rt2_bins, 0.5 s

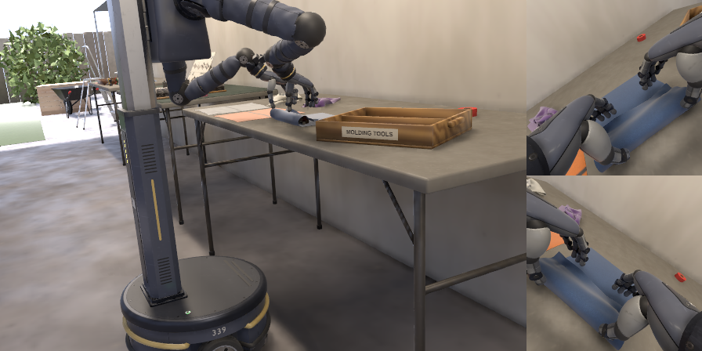R 439 -76 868, 7 20 -98, 98 15 10, 68, tips 15 6 124, 21 89 126, 4 89 125, -13 89 122, -28 92 108. L 441 50 868, 5 -21 -98, -98 20 -9, 69, tips 15 -5 125, 21 -89 126, 4 -89 125, -13 -89 122, -28 -91 108. Base. Camera -418 -1678 1086, 39 89 -25, 91 -42 -8

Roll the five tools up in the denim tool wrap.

0 123 128 106 128 118 128 56 128 124 128 127 131 128 128 132 128 128 132 128 128 131 127 124 129 107 128 118 128 53 128 132 128 128 124 128 128 124 128 128 124 128 128 125 127 128 128 128
